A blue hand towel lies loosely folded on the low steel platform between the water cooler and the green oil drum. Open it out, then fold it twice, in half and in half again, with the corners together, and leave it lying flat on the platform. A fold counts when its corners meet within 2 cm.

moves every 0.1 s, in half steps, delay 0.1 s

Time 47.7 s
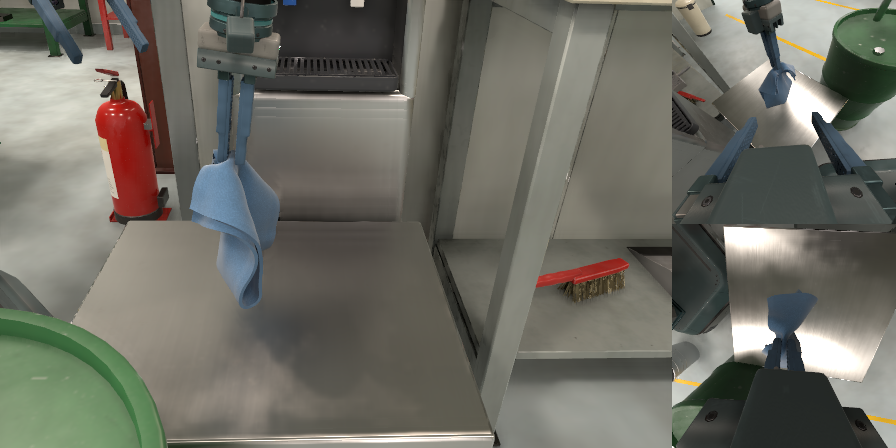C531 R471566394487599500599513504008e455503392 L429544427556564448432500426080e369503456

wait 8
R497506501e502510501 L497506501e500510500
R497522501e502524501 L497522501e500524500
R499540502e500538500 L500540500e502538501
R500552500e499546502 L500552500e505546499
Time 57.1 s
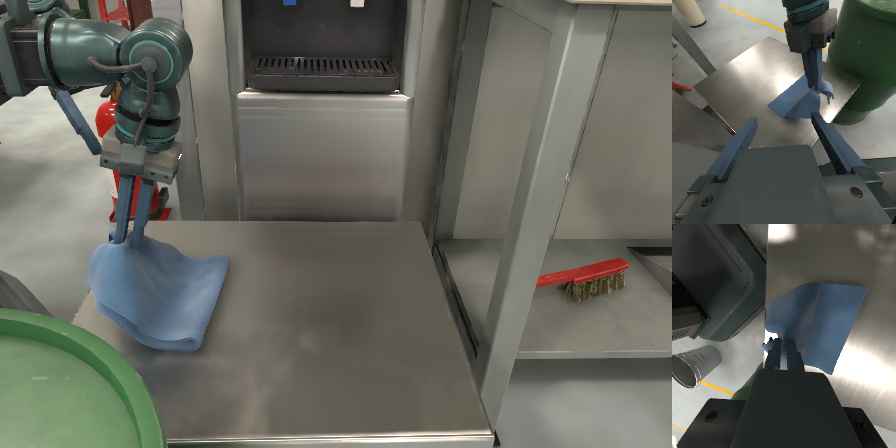C531 R436595393471596500596529504008e430535391 L429575427556564448432500426080e369535456

hold
hold
hold
hold
hold
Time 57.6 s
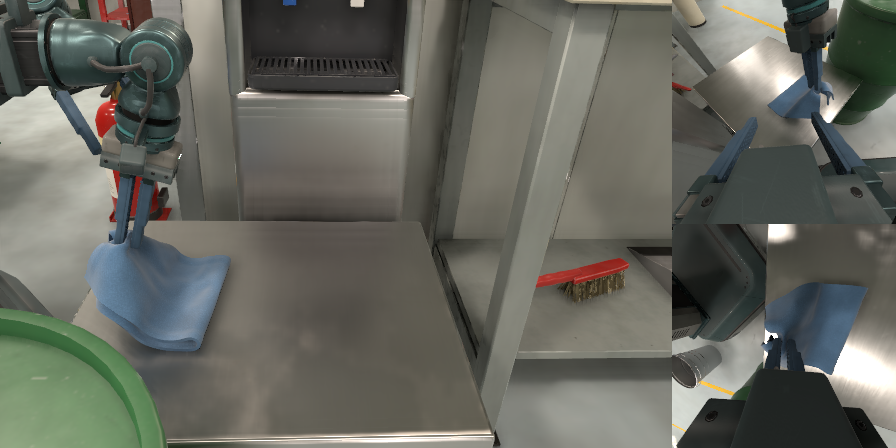C531 R436595393471596500596529504008e430535391 L429575427556564448432500426080e369535456

R500498500500500500504
hold
hold
hold
R498498499500500500497
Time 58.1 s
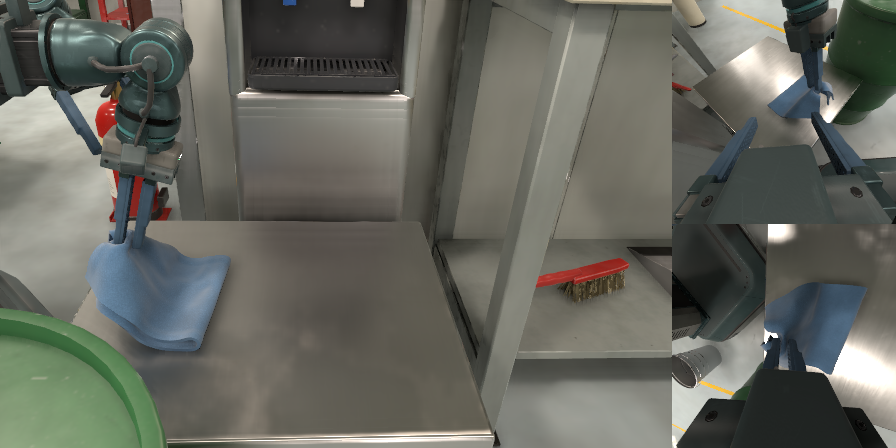C531 R437595393471596500596529504012e430535391 L429575427556564448432500426080e369535456

hold
hold
hold
hold
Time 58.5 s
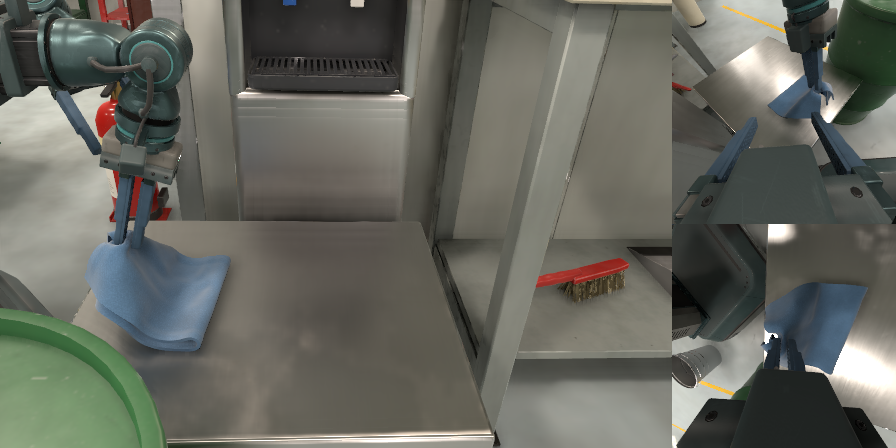C531 R436595392471596500596529504010e430535391 L429575427557564448432500426080e369535456

hold
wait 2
R499498502500500500505
hold
hold
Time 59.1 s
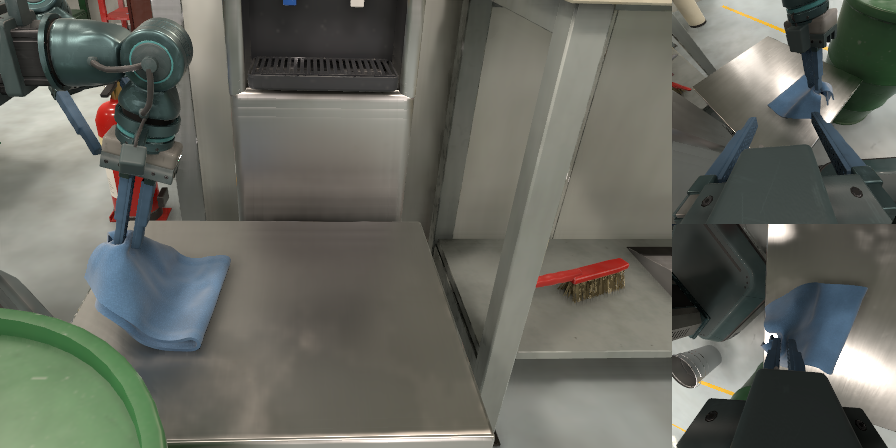C531 R437595393471596500596529504011e430535391 L429575427556564448432500426080e369535456

hold
R498498499500500500497
hold
hold
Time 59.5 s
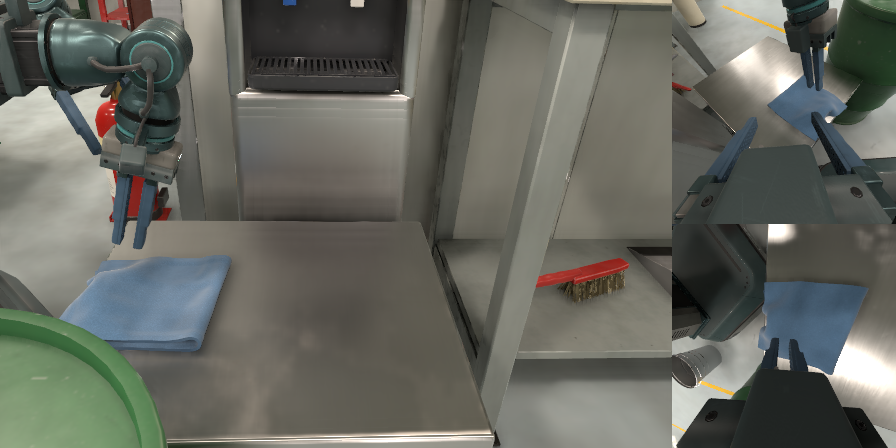C531 R436595392471596500596529504015e430535391 L429575427556564448432500426080e369535456

R500498500500500500496
R500498500500500500509
hold
R502498501499500497510
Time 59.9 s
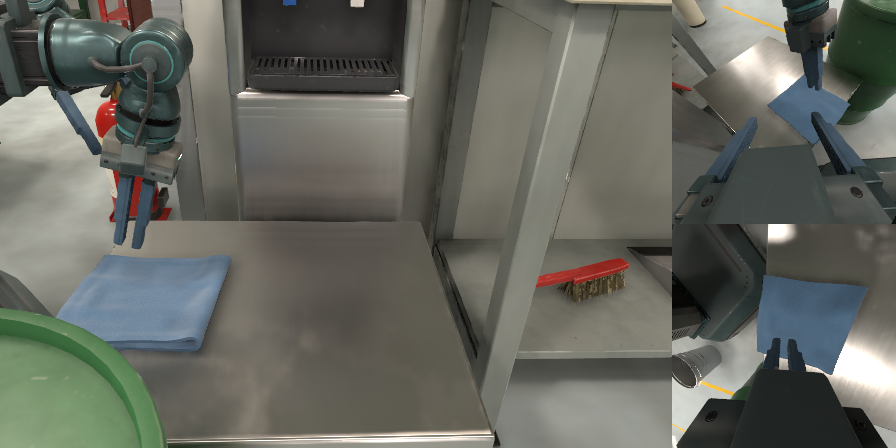C531 R437595392471596500596529504014e430535391 L429575427556564448432500426080e369535456

R511500502499500495500
R518502501501500491500
R525504501500500488500
R530504501502500485500
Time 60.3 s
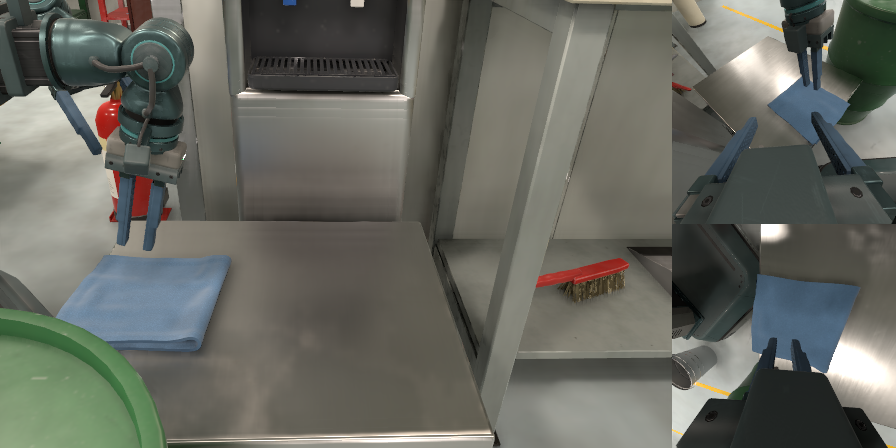C531 R440596393477597500597523504021e430535391 L429575427556564448432500426080e369535456

R532504500500500484500
R532504500500500484500
R534504501501500482500
R531502502501500482500
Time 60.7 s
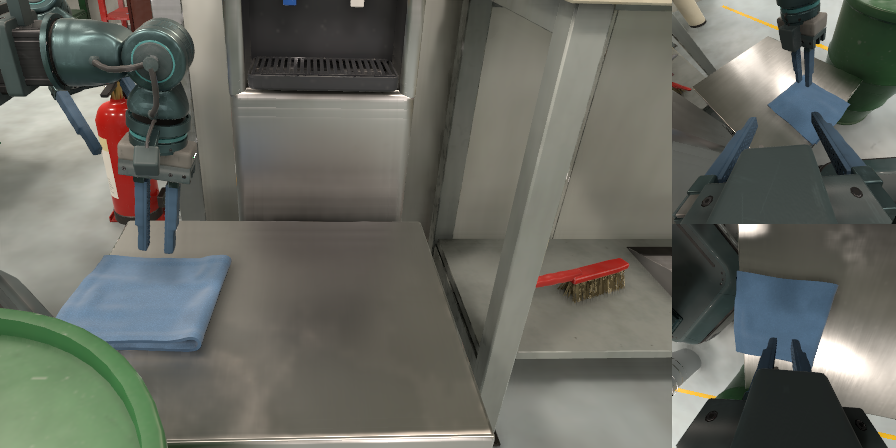C531 R448597393490599500599510504021e430535391 L429575427556564448432500426080e369535456

R531500502500500484500
R529500503499500486500
R524498502501500487500
R516498500501500491500
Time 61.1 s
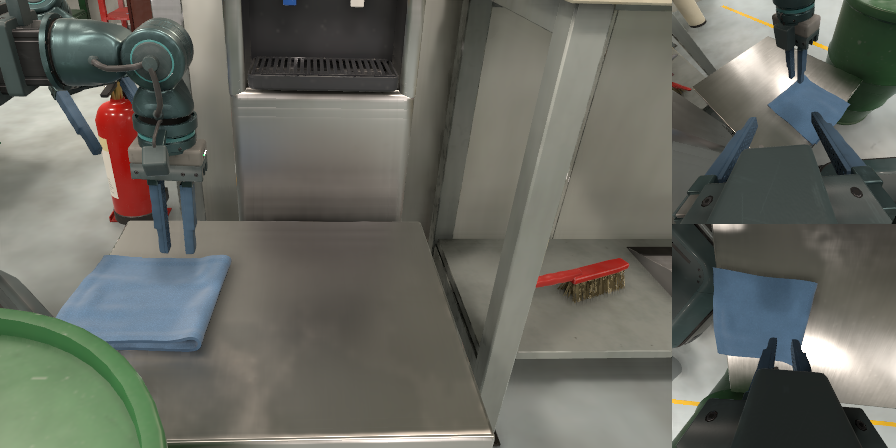C531 R453598393499600500600501504021e429535391 L429575427556564448432500426080e369535456

R507498500500500496500
hold
hold
hold
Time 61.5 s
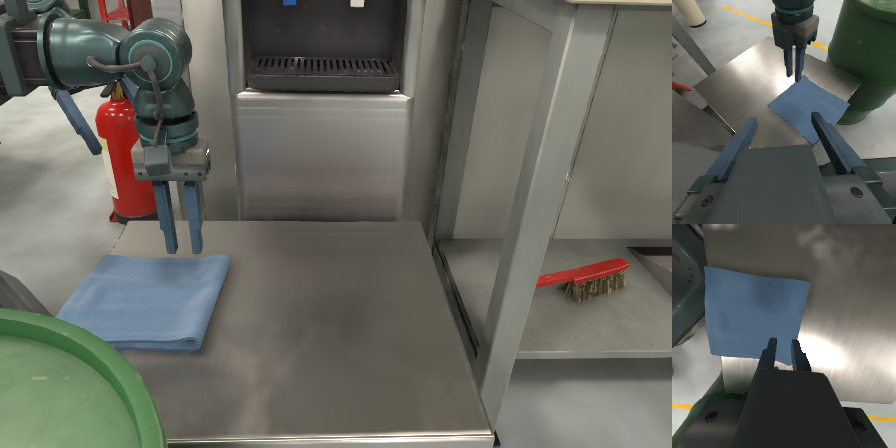C531 R454598393500600500600500504021e429535391 L429575427556564448432500426080e369535456

hold
R500500500 L500502500
R500512500e500514500 L500512500e502514501
R500528500e500532500 L500528500e502532501
R497544501e498542499 L497544501e502542501
R497554501e498546499 L497554501e504546498
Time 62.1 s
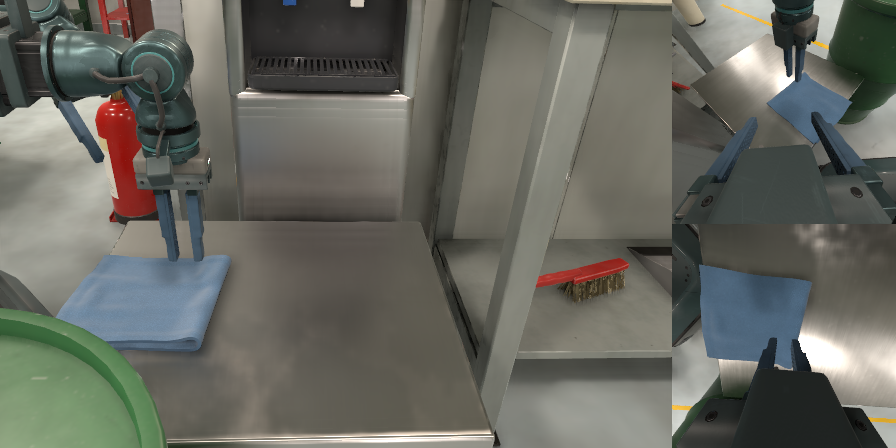C531 R454604393500600500600500504021e429540391 L429582427556565448432500426080e369540456

R500556500e500546500 L498554499e504546498
R500556500e501546498 L500552500e504546500
R500556500e500546500 L500550500e503546499
R497552501e498546499 L499546502e502546501
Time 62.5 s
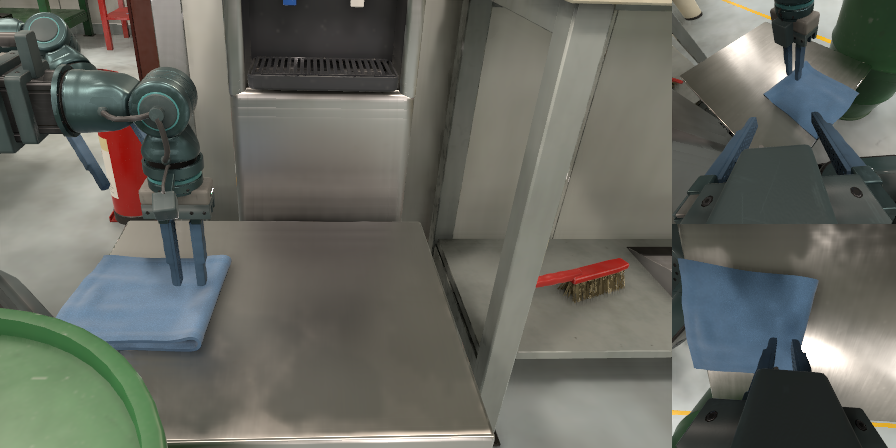C531 R454615393500600500600500504021e429550391 L429593427556565449432500426080e369550456

R500542500e500546500 L498536499e496546502
R500526500e500528500 L498520499e496528502
hold
R500500500
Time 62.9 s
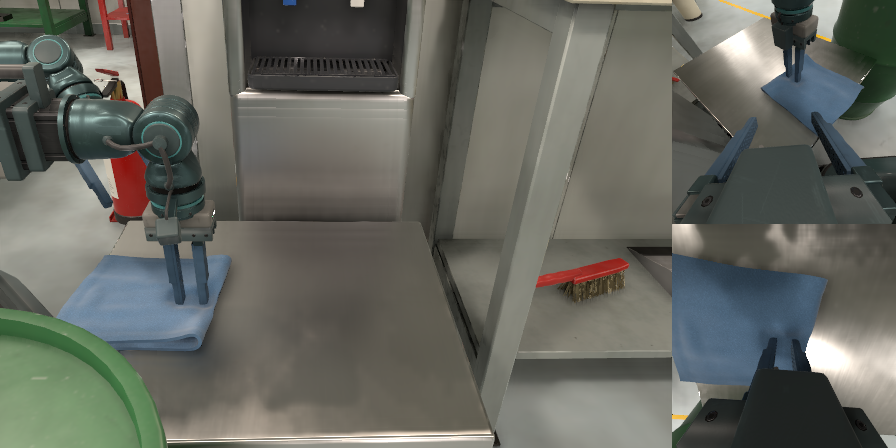C531 R454619393500600500600500504021e429556391 L429596427557564448432500427080e369556456

L500502500
hold
hold
hold
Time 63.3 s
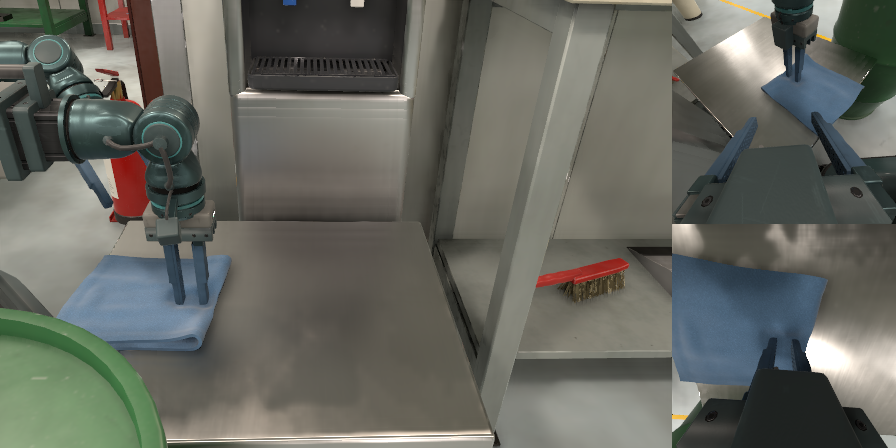C531 R454619393501600500600499504021e429556391 L429596427557564448432500426080e369556456

R511500502
R521500500
R534500501
R539500500
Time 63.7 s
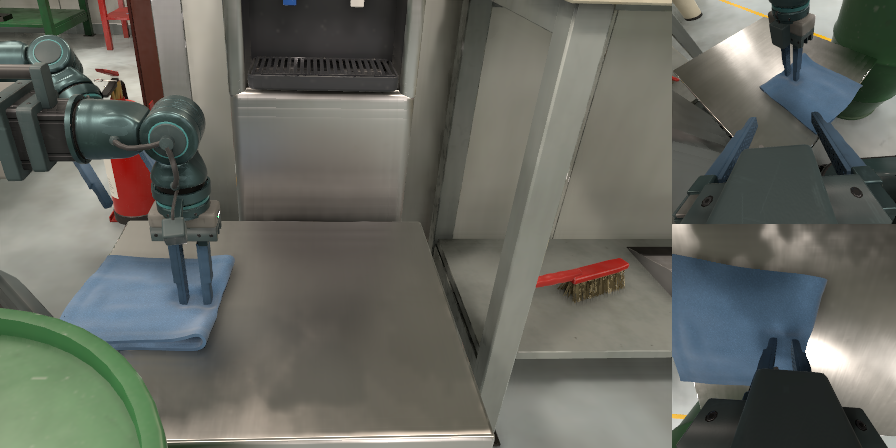C531 R458619393500600500600500504020e433556391 L429596427557564448432500426080e369556456

R546500501
R547500502
R552500502
R555500502
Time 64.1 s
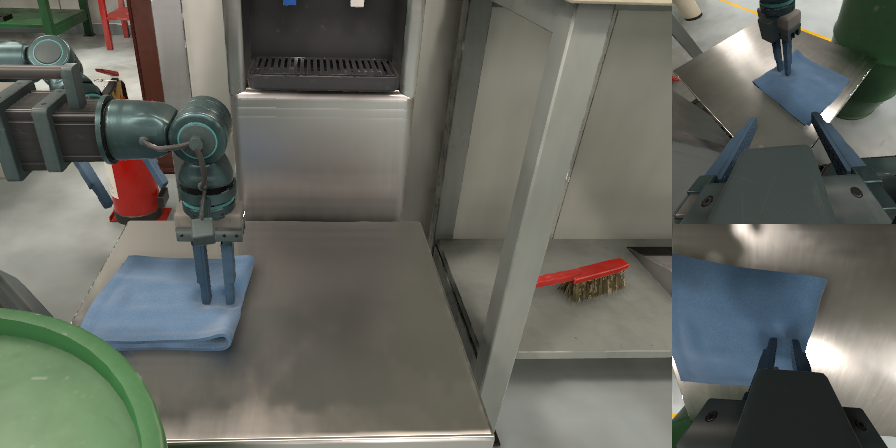C531 R467619393500600500600500504020e441556392 L429596427557564448432500426080e369556456

R556500503
R555500504
R555500504
R556500503
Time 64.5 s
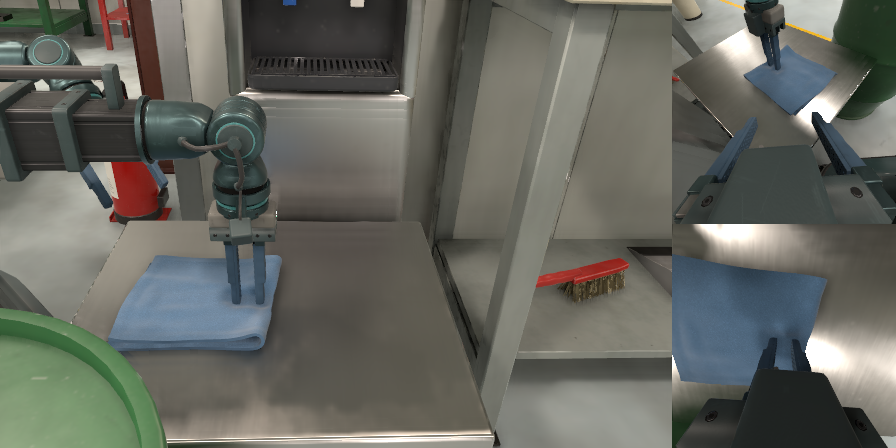C531 R476619394500600500600500504020e452556392 L429596427557564448432500426080e369556456

R556500503
R555500502
R550500501
R548500500
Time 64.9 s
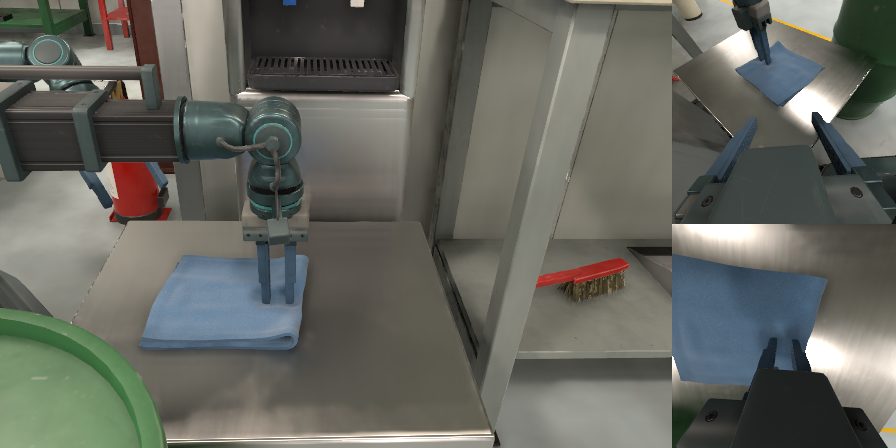C531 R486619394500600500600500504020e462556393 L429596427557564448432500426080e369556456

R547500502
R545500503
R538500502
R531500502
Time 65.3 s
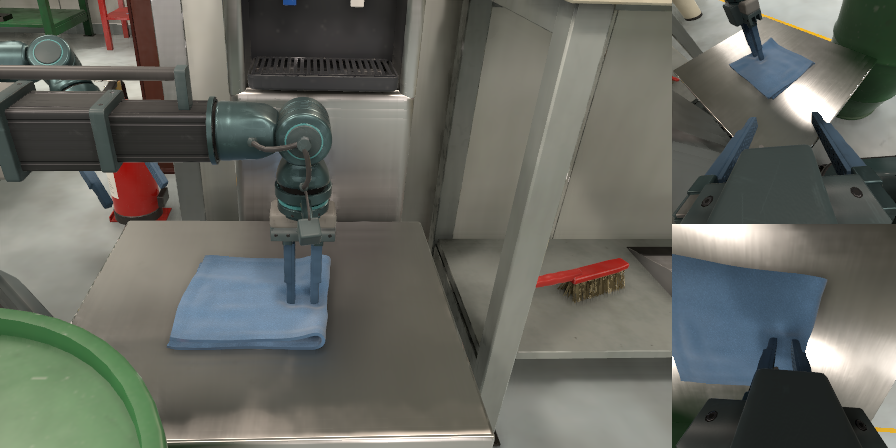C531 R495619395500600500600500504020e470556393 L429596427557564448432500426080e369556456

R522500501
hold
hold
hold
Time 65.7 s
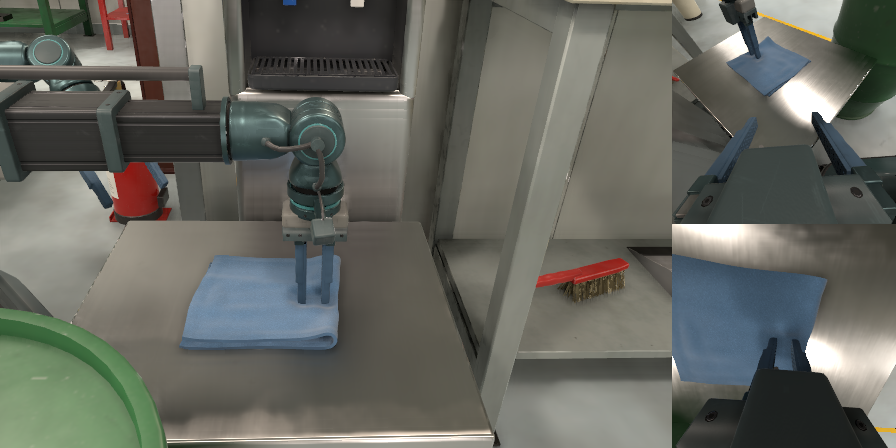C531 R496619395500600500600500504021e472556393 L429596427557564448432500426080e369556456

R504496500 L500496500
R504486500e500486500 L500484500e500486500
R504474500e500476500 L500474500e500476500
R502470501e500474500 L500472500e502474501
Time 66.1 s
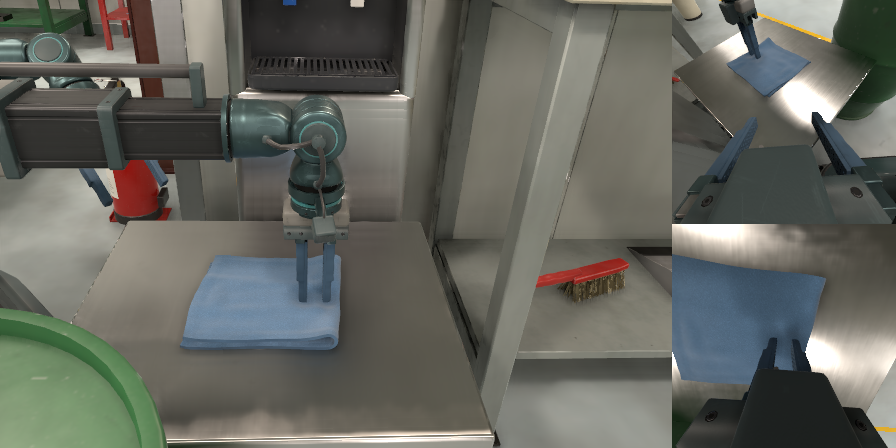C531 R497617395500600500600500504021e472554393 L429594427556564448432500426080e369554456

L500482500
hold
hold
R498496499
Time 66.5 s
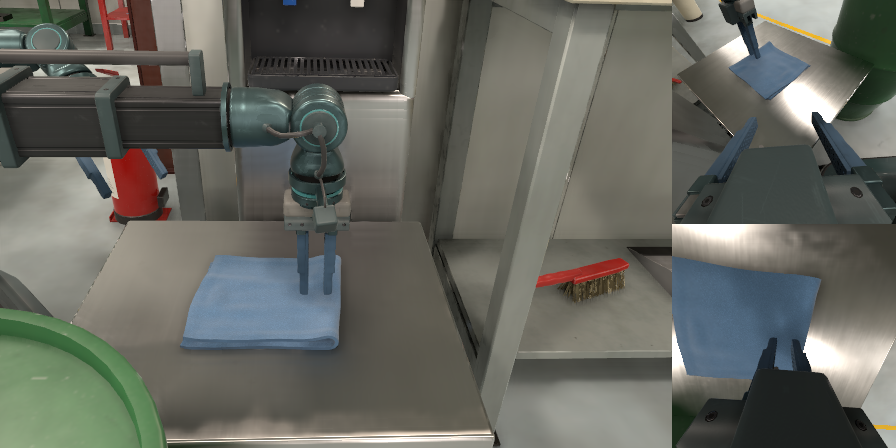C531 R497615395500600500600500504021e472552393 L429592427556564448432500426080e369552456

hold
R497496498500500500522
R487496499
R478496499
R469496498501500498500
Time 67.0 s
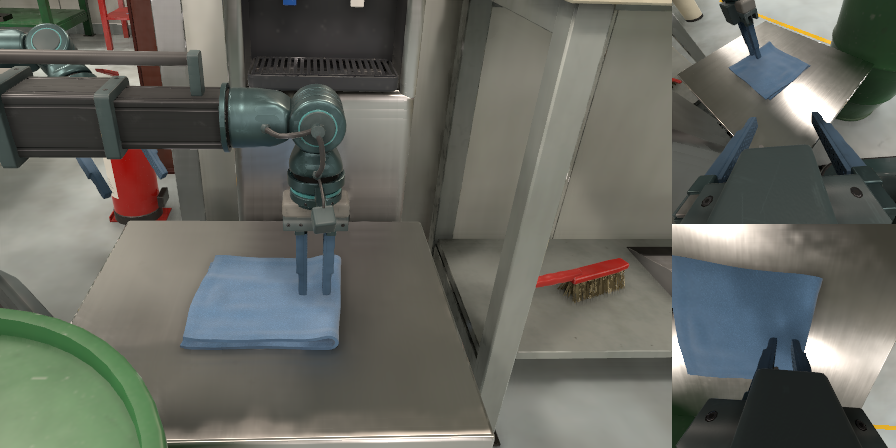C531 R495615395500600500600500504021e469552393 L429592427556564448432500426080e369552456

R463496497499500497500
R457496498499500497500
R454496499
R452496500501500498500
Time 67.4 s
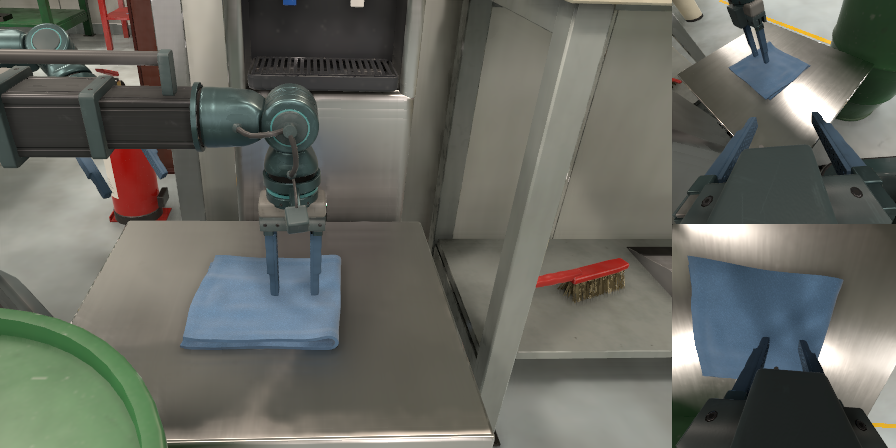C531 R486615394502600500600498504043e460552393 L429592427556564448432500426080e369552456

R450496499
R448496498499500497500
R448496498
R450496499501500498500
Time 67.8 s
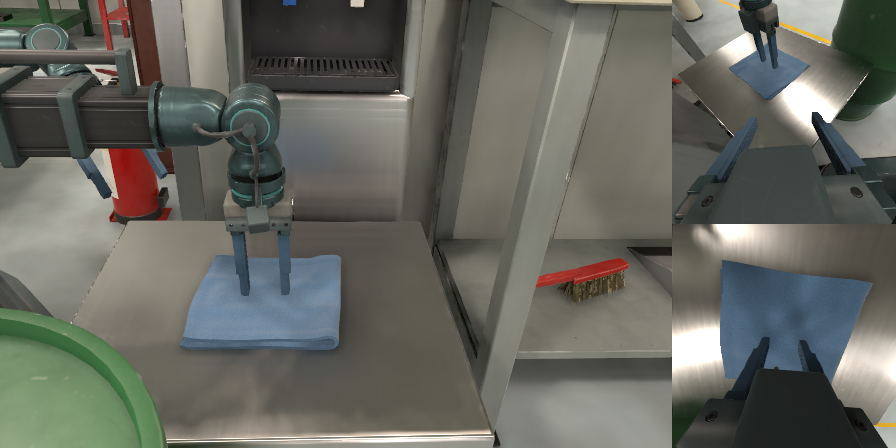C531 R477615394503600500600497504043e449552392 L429592427556564448432500426080e369552456

R451496497501500498500
R453496498
R454496499499500497500
R459498499
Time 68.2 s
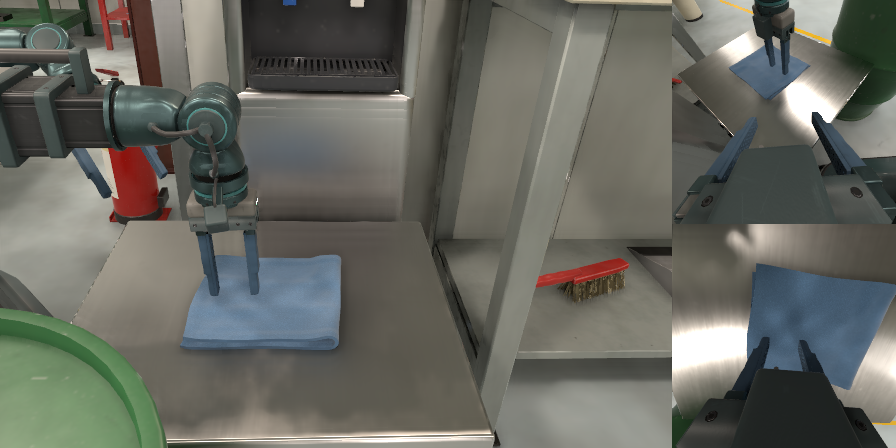C531 R467615393504600501600496504043e438552392 L429592427556564448432500426080e369552456

R462498498
R468498500
R472498500501500498500
R484498500
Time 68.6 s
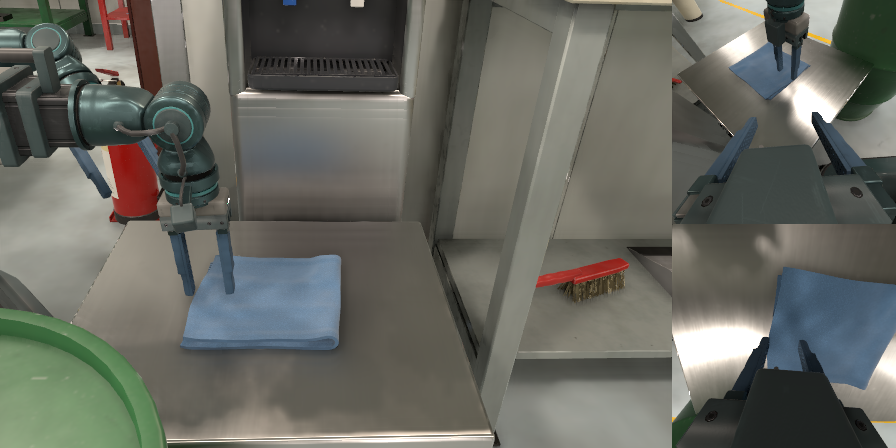C531 R460615393505600500600495504043e430552391 L429592427556564448432500426080e369552456

R494498499
hold
hold
hold
R500506500e502510501 L498506499e500510500
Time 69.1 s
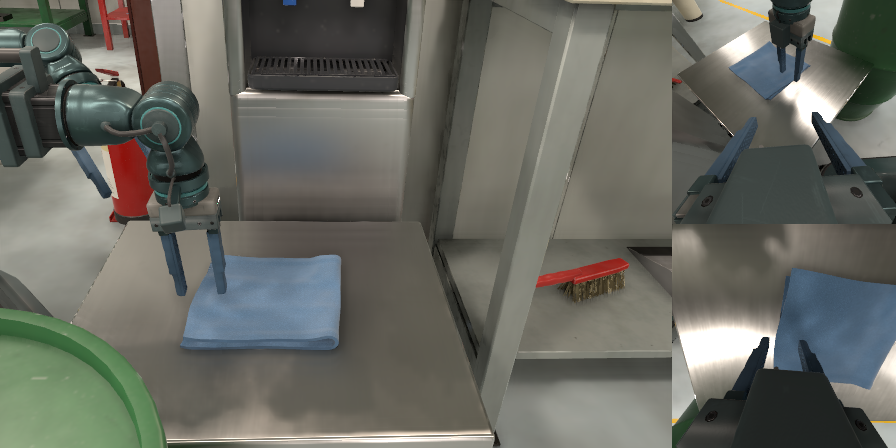C531 R458615393506600501600494504043e430552391 L429592427556564448432500426080e369552456

R500520500e502522501 L498518499e500522500
R498526499e499530502 L499526502e500530500
R497520501e499522502 L499520502e500522500
hold
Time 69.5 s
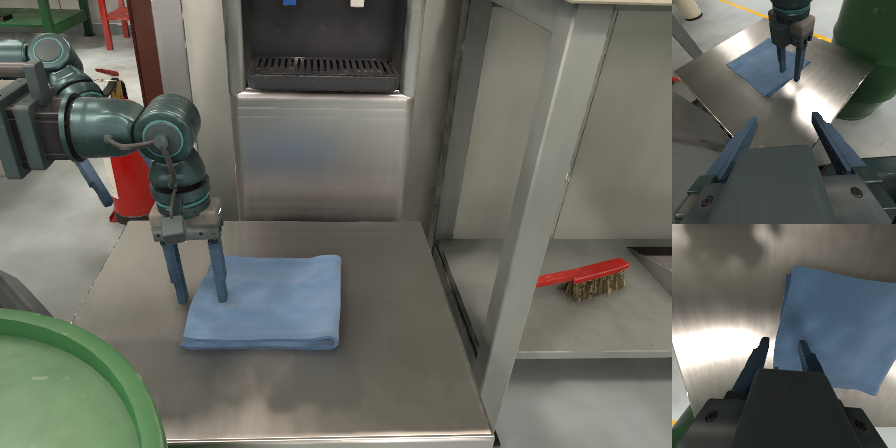C531 R458619393506600501600494504043e430556391 L429597427557564448432500426080e369556456

hold
hold
hold
R500498500499500502497
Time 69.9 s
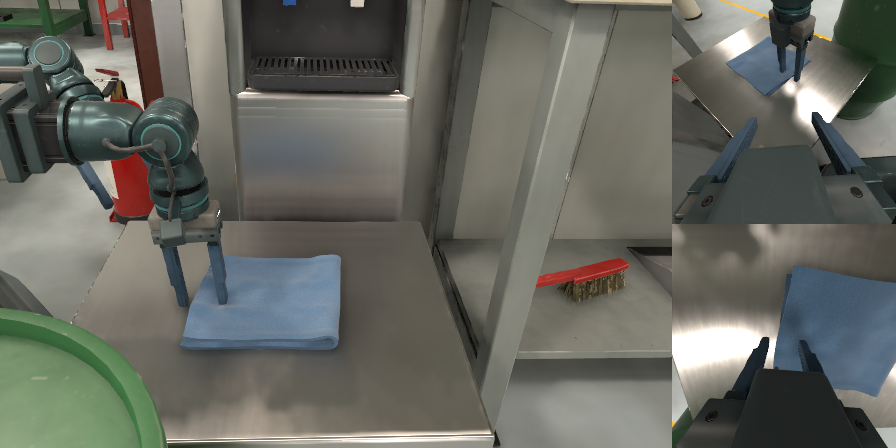C531 R458619393507600501600493504043e429556391 L429597427557564448432500426080e369556456

hold
hold
hold
R497498501501500503497
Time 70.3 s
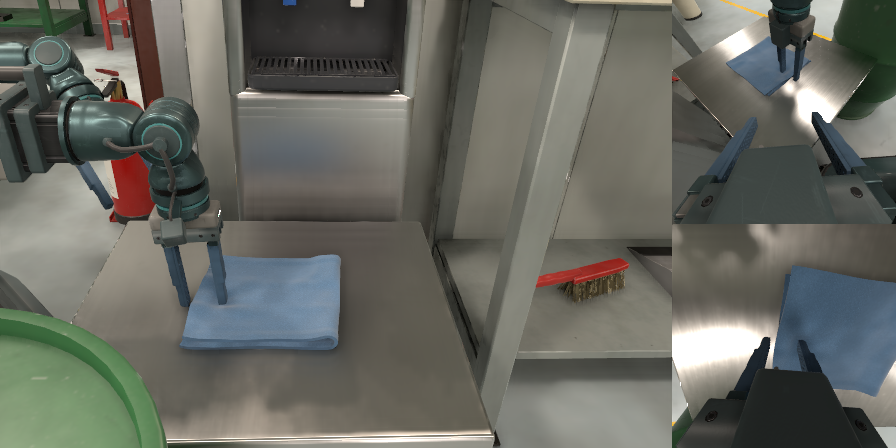C531 R458619393507600500600493504040e429556391 L429597427556564448432500426080e369556456

hold
R497498501501500503497
hold
R496498500499500502497
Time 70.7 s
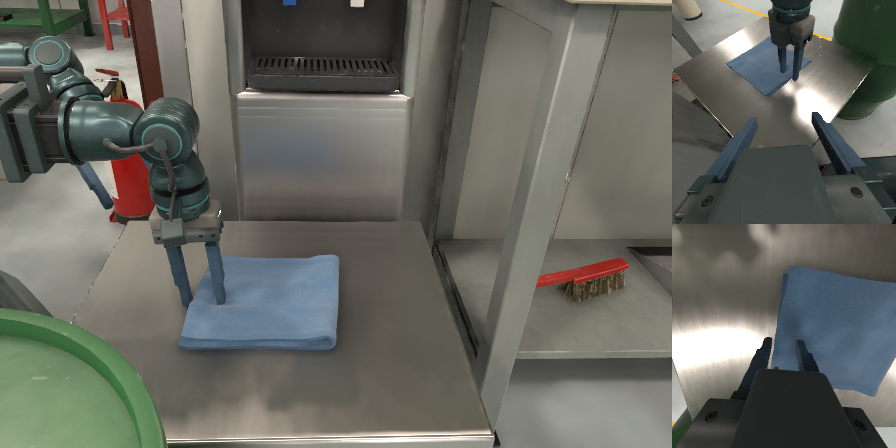C531 R459619393507600501600493504032e429556391 L429597427556564448432500426080e369556456

hold
R496498500500500504497
hold
hold
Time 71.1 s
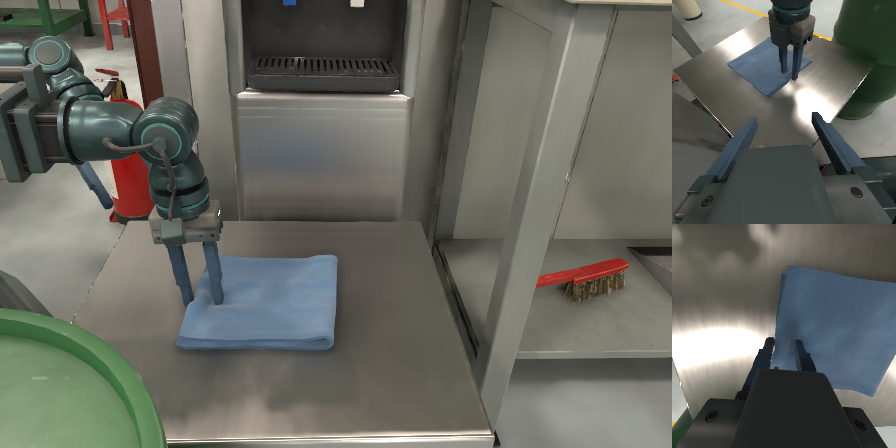C531 R458619393507600501600493504030e429556391 L429597427557564448432500426080e369556456

hold
R497500501499500502497
hold
R497500501501500503497
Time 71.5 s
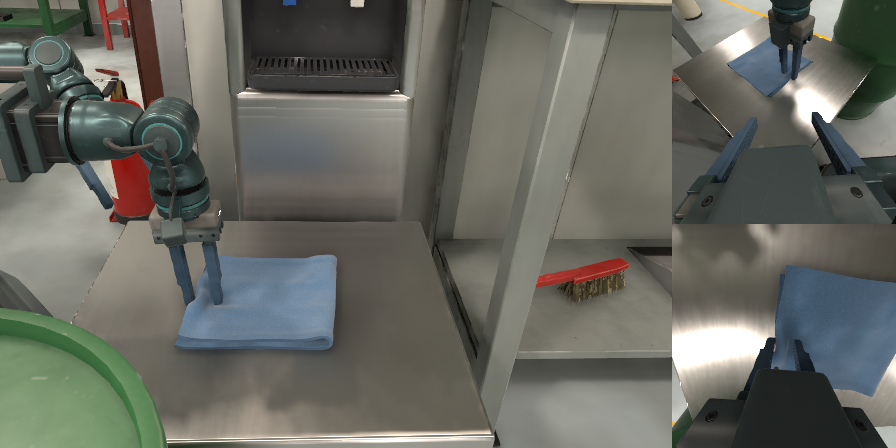C531 R459619393507600500600493504027e429556391 L429597427557564448432500426080e369556456

hold
R496500500
hold
R496500500501498503497
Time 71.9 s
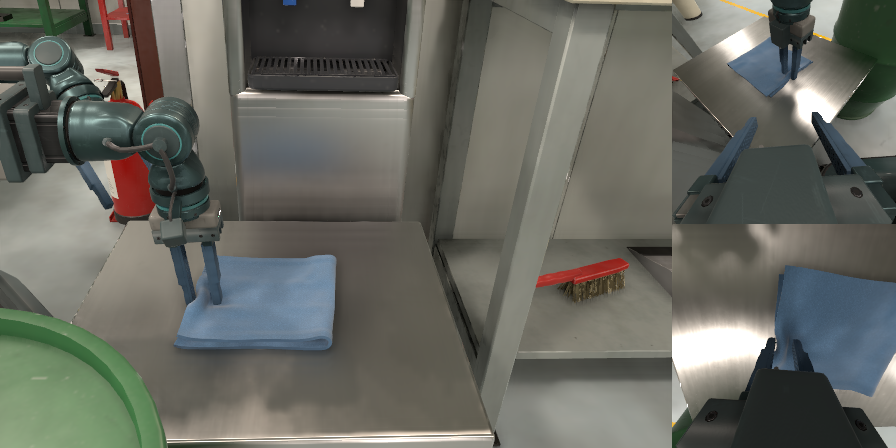C531 R459619393507600501600493504023e429556391 L429597427557564448432500426080e369556456

hold
hold
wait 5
R497500501498500503510
hold
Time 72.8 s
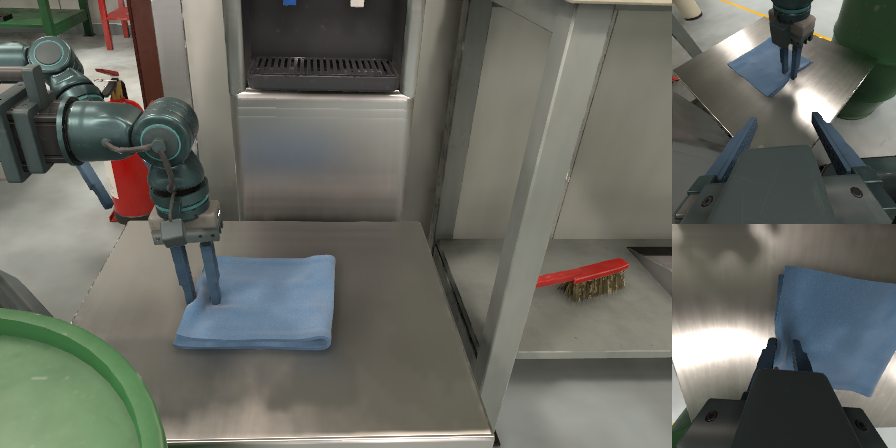C531 R459619393507600501600493504022e429556391 L429597427557564448432500426080e369556456

hold
hold
hold
hold
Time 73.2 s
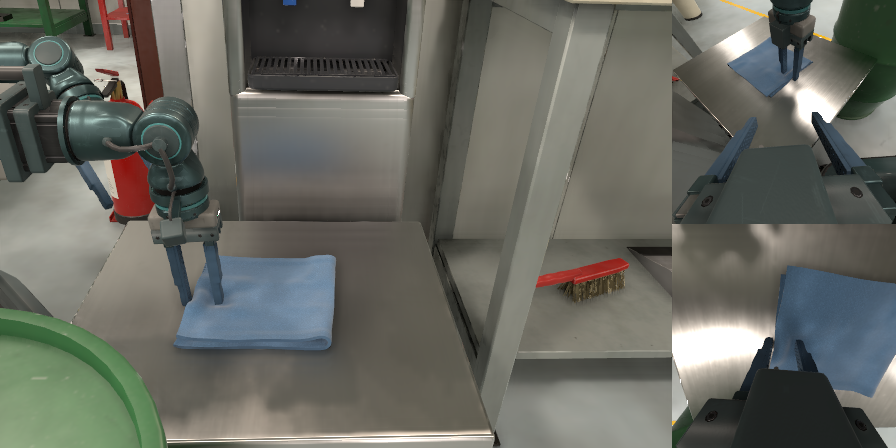C531 R458619393507600500600493504032e429556391 L429597427557564448432500426080e369556456

hold
hold
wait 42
R500500500501500503510
hold
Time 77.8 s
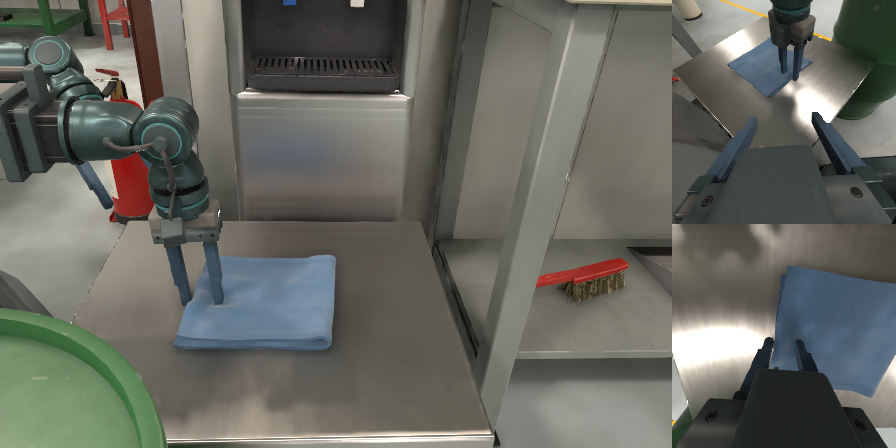C531 R458619393506600501600494504033e429556391 L429597427557564448432500426080e369556456

hold
hold
hold
hold
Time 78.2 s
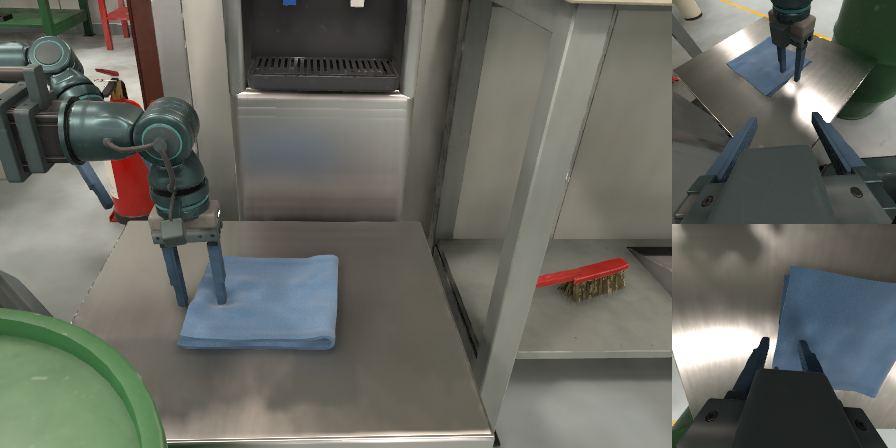C531 R458619393506600501600494504042e429556391 L429597427557564448432500426080e369556456

hold
hold
R500496500 L500496500
R500490500e502492501 L500490500e500492500
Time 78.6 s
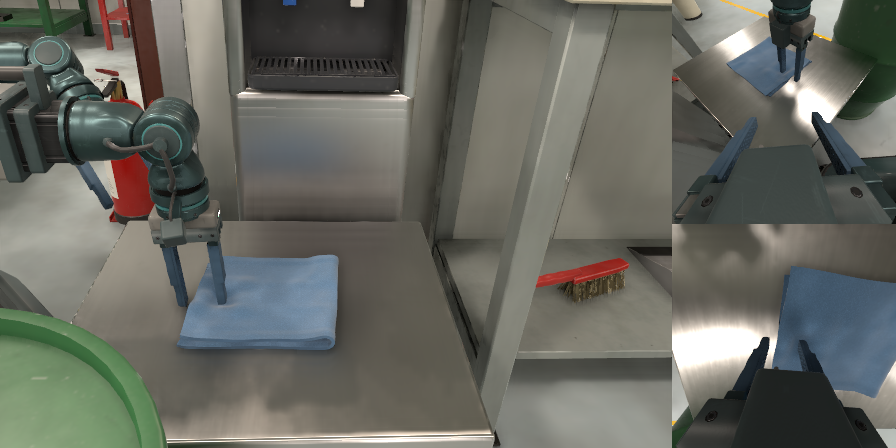C531 R458619393506600501600494504042e429556391 L429596427556564448432500426080e369556456

R502484501e503486499 L500484500e500486500
R502484501e502488501 L500484500e500488500
R500492500
hold
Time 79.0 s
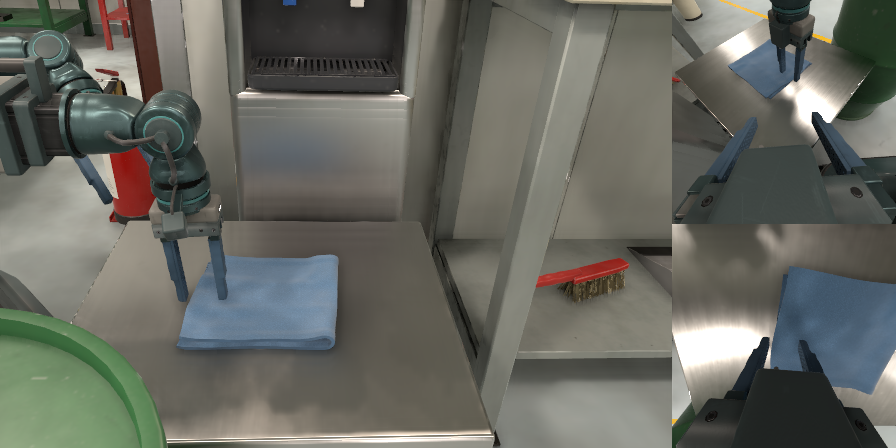C531 R458617393506600501600494504042e430554391 L429594427556564448432500426080e369554456

hold
R499498502
R499498509
R499498518499500502500
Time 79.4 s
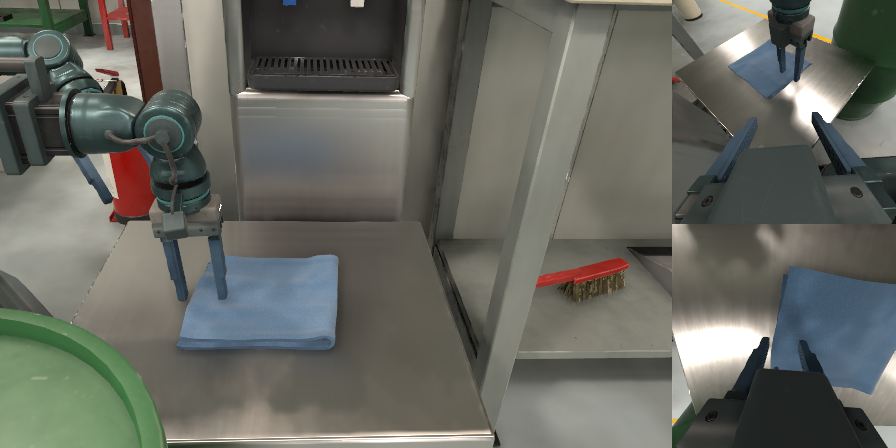C531 R458617394505600501600495504042e430554392 L429594427556564448432500426080e369554456

R497498526501500503500
R497498529500500504500
R498498527500500504500
R500498521
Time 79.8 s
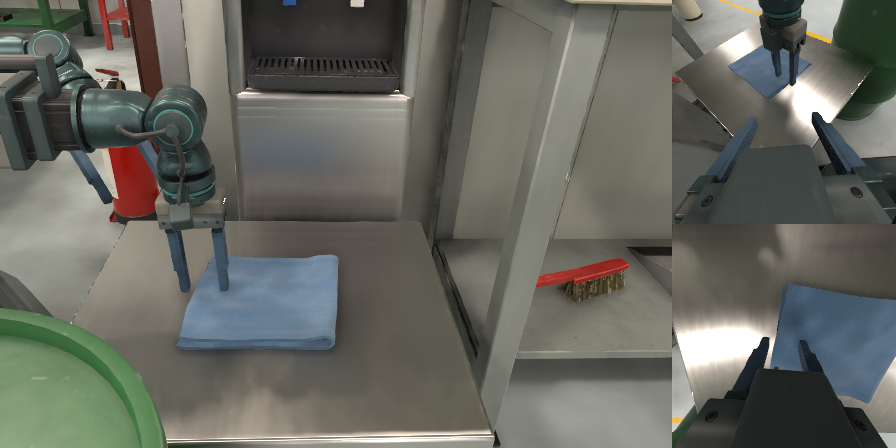C531 R458617399503600500600497504042e432554396 L429594427556564448432500426080e369554456

R499498513
hold
hold
hold
R498502499 L498500499
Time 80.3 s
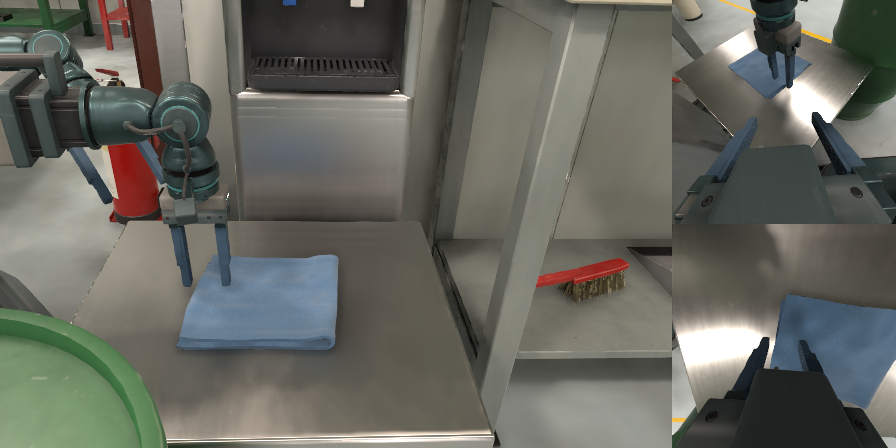C531 R458617401502600500600498504042e432554397 L429594427556564448432500426080e369554456

R498508499 L498508499
R500510500 L497512501
R500506500 L499506502
hold
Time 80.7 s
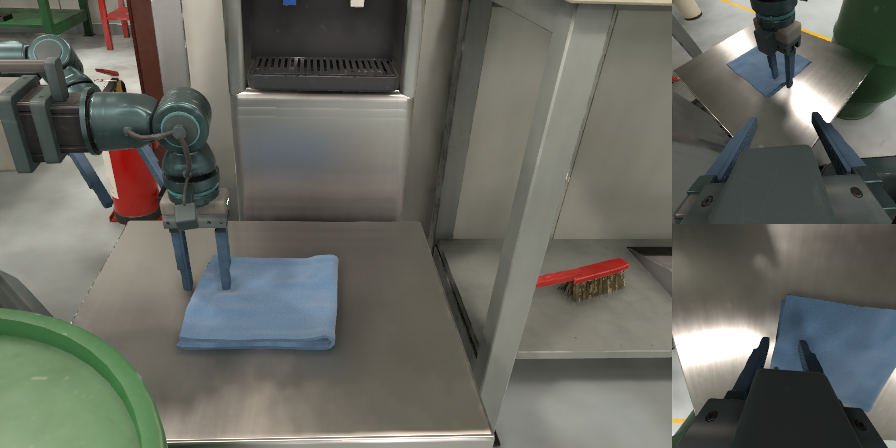C531 R458619401503600500600497504042e432556397 L429596427556564448432500426080e369556456

hold
R500498500499500502497
hold
hold
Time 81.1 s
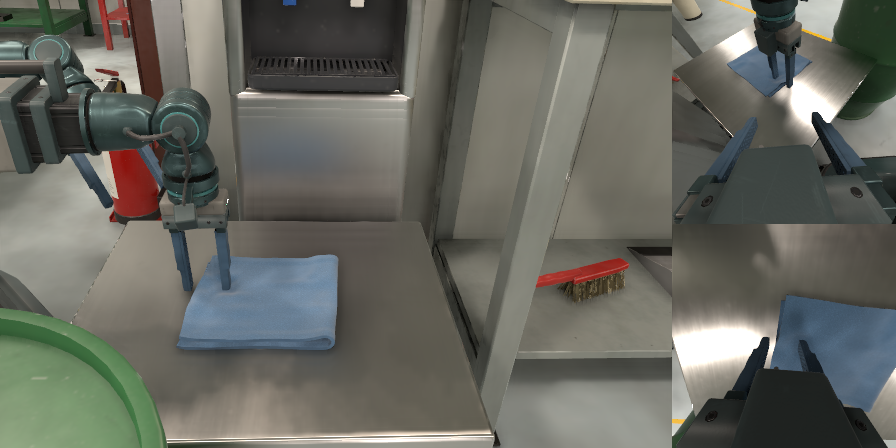C531 R458619401503600500600497504042e432556397 L429596427557564448432500426080e369556456

hold
hold
hold
hold
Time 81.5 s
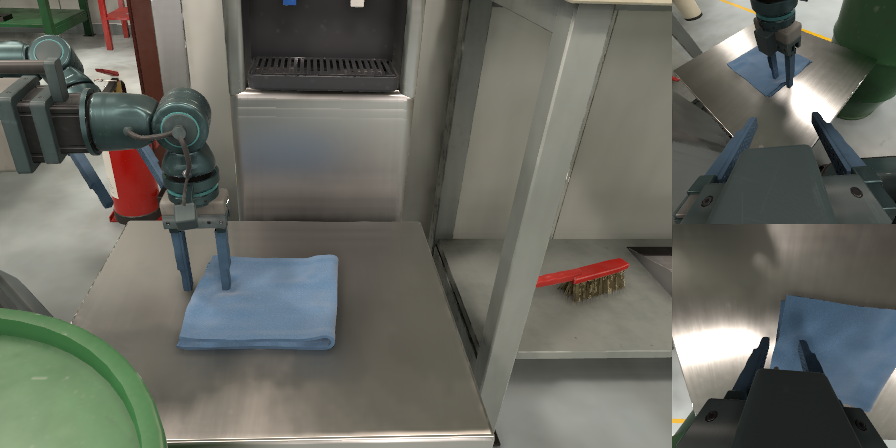C531 R458619401503600500600497504040e432556397 L429596427557564448432500426080e369556456

hold
R497498501501500503497
hold
R497498501501500503497
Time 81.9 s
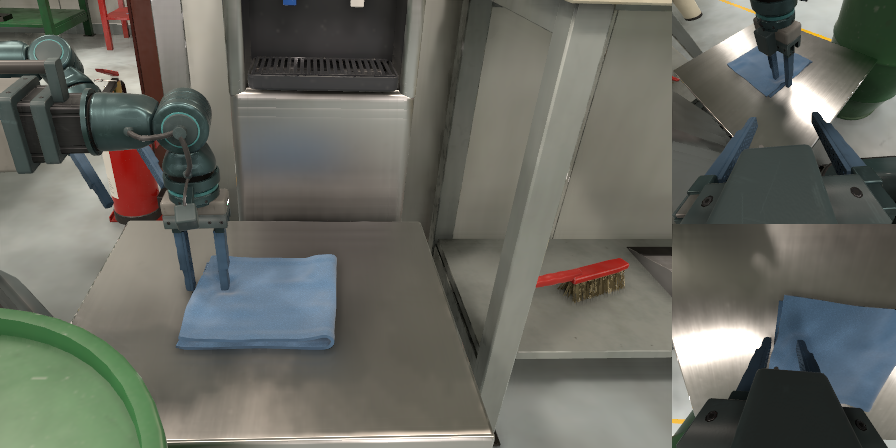C531 R458619401503600500600497504037e432556397 L429596427557564448432500426080e369556456

hold
R497498501499500502497
hold
R497498501501500503497
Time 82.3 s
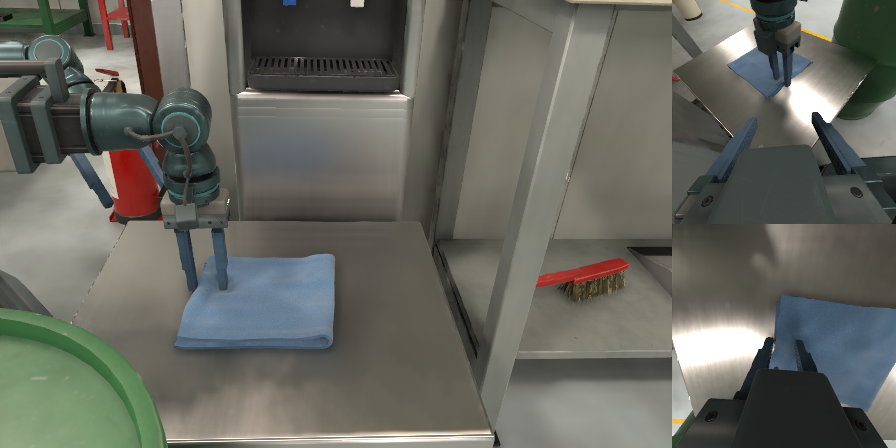C531 R458619401503600500600497504032e432556397 L429596427557564448432500426080e369556456

hold
R498498499501500503497
hold
R496498500499500502497
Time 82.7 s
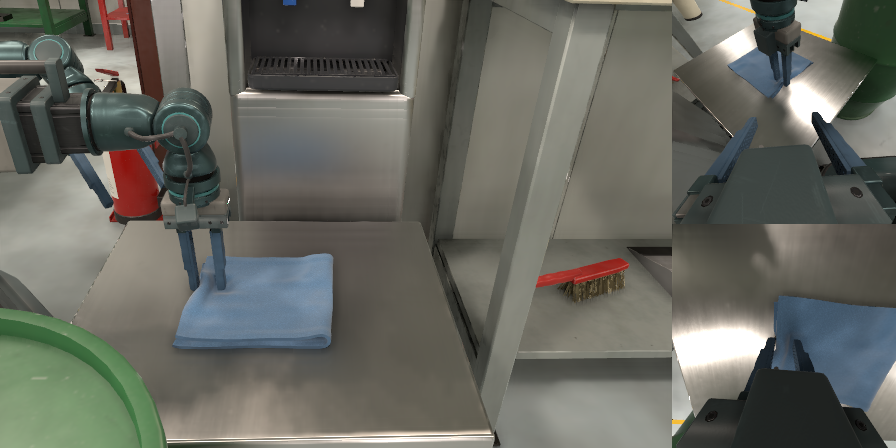C531 R458619401502600501600497504026e432556397 L429596427557564448432500426080e369556456

hold
R497498501499500502497
hold
hold
